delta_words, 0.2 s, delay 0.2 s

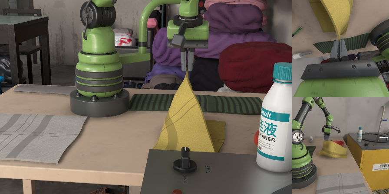R 104 186 924, 4 98 21, -99 2 12, 3. Camera 1110, 0 28 96, 100 -1 0

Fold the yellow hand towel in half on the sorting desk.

R left 19 up 35 near 9 tipaway 3 tipright 1 close 3
